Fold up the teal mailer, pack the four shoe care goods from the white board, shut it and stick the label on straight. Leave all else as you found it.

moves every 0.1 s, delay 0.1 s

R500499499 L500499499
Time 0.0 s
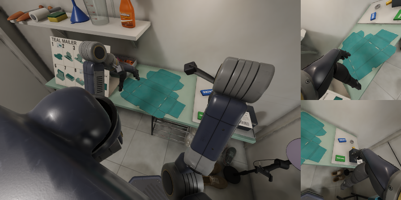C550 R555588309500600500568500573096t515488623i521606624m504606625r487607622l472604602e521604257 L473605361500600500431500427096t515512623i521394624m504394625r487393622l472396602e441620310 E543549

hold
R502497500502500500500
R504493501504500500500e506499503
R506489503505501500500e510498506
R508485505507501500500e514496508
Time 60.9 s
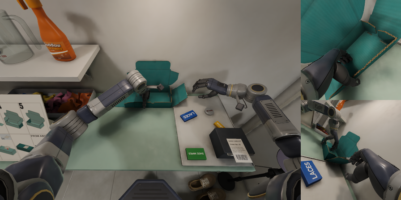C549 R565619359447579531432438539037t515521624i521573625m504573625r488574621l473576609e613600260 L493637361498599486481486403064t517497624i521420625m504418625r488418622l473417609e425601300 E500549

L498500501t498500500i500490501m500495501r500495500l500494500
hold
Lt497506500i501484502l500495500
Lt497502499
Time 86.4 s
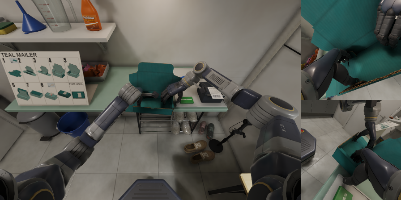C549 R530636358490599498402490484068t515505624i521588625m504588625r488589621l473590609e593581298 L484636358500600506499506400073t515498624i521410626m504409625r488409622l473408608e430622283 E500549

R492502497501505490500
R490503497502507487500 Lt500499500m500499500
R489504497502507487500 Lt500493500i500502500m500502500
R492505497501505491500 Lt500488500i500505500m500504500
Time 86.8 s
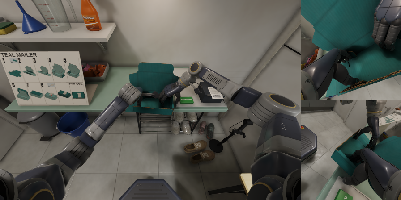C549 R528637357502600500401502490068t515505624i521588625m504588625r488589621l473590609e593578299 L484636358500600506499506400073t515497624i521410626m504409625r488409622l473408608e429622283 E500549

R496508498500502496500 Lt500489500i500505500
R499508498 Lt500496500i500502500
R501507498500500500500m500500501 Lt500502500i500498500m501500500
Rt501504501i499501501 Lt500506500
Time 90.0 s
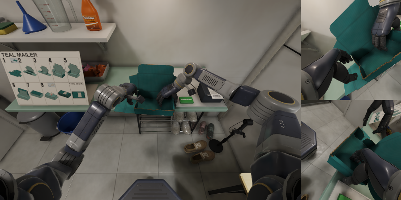C549 R526638357508600501400508495066t515506625i521588625m504588625r488589621l473590609e592576300 L476620351507597524477525406054t515486624i521417626m504416625r488415621l473415610e421624275 E500549

Rm499503501 L471509487513512496500t500503500i500499500l499496499
Ri500501500 L469518487512511496500
L470528488511510497500
Ri501501500m500504501 L474537491509508497500
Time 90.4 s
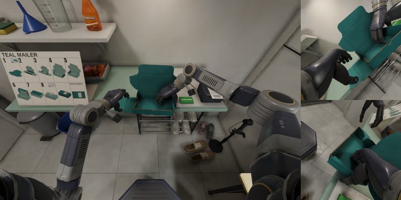C549 R526639357508600501401508495067t515506625i520589625m504587625r488589621l473590609e592577300 L465624347517591538465542416062t515492624i521415625m504415625r488414622l472410609e427635247 E500549

Ri501500500 L484542496506505498500
L493540500503502499500
L498526501
Ri501499501m499504502
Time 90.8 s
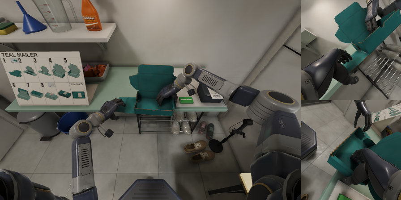C549 R526639358508600501400508495067t515506625i521589625m504588625r488589621l473590609e592577301 L458642345524586546461552424062t515492624i521415625m504414625r488414622l472410609e450638234 E500549

L500501499500500501500
hold
Ri501499500
L500500502
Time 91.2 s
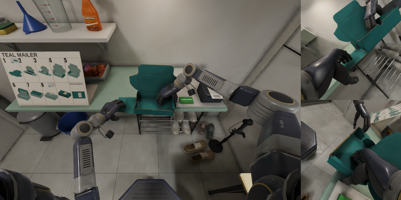C549 R526639358508600501400508495067t515506625i521589626m504588625r488589621l473590609e592577301 L458643345524586546461552424062t515492624i521415625m504414625r488414622l472410609e452638234 E500549

Ri501498500 L501500515
Rm498505501 L502498526
L501489524500502500500
L502478515500505500500
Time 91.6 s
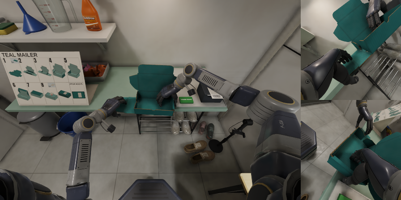C549 R526639358508600501400508495067t515506625i522588625m504588625r488589621l473590609e592577301 L458642353524586545460551424062t515492624i521415625m504414625r488414622l472410609e439638237 E500549

L506471506500509500500e458488523
Ri500499500 L511468501501512499500e462486523
L516468498501514499500
L520469496501515499500
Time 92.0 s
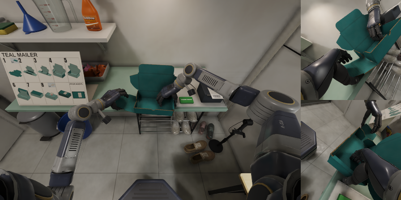C549 R526639358508600501400508495067t515506625i521588625m503587625r488589621l473590609e592577300 L461631355529586542451551429064t515493624i521415625m504414625r488414622l472410609e420633247 E500549

Rm500506501 L525474496501516499500t500498500
L528479496502517498500t500497500
L530484496503517496500t501497500
L532488496504516495500
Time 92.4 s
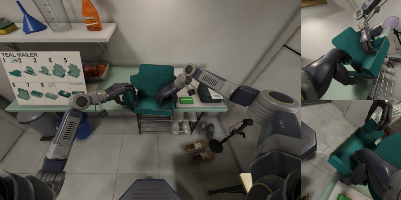C549 R526639358508600501400508495067t515506625i521588625m503588625r488589621l473590609e592576300 L473619353542584534435554446064t514493624i521415625m504414625r488414622l472410609e411627258 E500549

L534494497504513494500t501497500
Rm500506502 L534499498504509493500t501496500
L533505498504507493500e512505503
Rm501507502 L530509497503505494500e511505501
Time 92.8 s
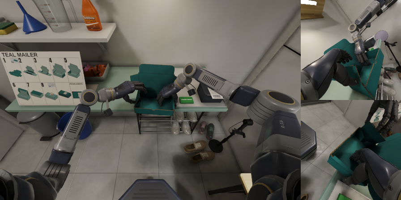C549 R527639358509600501401509495065t515506625i521587625m503586625r488589621l473590609e593576300 L487616352554578531432563461069t512498624i521415625m504414625r488414622l472410609e413626264 E500549

Ri500501501 L506504499500501498500t506489501
Rm501509501 L474494500498497504500t505495500
Rt499500499 L455495497496493507500t503499500
Ri499501500m500509501 L452502495495491508500t502502500
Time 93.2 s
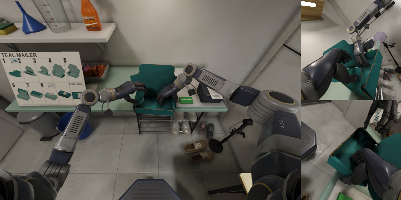C549 R526639358508600501400508495066t515506625i521587626m504587626r488589621l473590609e592576300 L484616351553579530431561461057t516486624i521415625m504414625r488414622l472410609e412626264 E500549

R500507498m500508501 L456501490494490508500t501503500e485496485
L460496487493491509500t499504500
Ri499503500 L461495490496497505500t498504500
Rt500500501 L461498497499504500500t498503500
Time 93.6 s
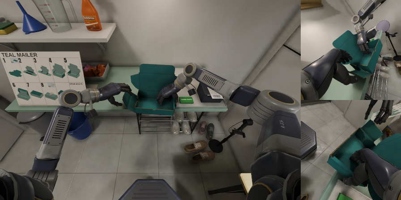C549 R526639358508600501400508495067t515506624i521586626m504589626r488589621l473590609e592576300 L465616347539587529430549447060t517490624i521415625m504414625r488414622l472410609e406624258 E500549

Ri499503499 L462504505502510496500
L464508512504513494500t499501500
Ri500503499 L465509514505514492500
Rm500507501 L467508513505513492500
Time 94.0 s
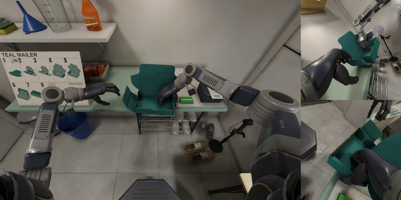C549 R526639358509600501400509495069t515505625i520589625m504588625r488589621l473590609e592576300 L449618350549583526427556460062t515492624i521415625m504414625r488414622l472410609e403621259 E500549

Ri501499500 L480504508503508495500
Rt501501500 L494501503
L500500500
hold
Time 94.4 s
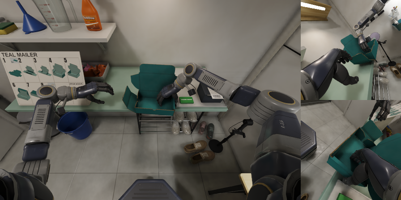C549 R526639358509600501400509495069t515505625i521589625m505588625r488589621l473590609e592576300 L443619352557579523427562470062t515492624i521415625m504414625r488414622l472410609e401618264 E500549

Rt500501499m499507501
Ri500498500
L504510503500502500500t500491500i500508500m500508500r500508500l501508500
Ri500498501 L511526509501504499500t500488500i500512500m500512500r500512500l501512500e505501508
L519529511501505498500t500498500i500504500m500505500r500506500l500508500e508501511
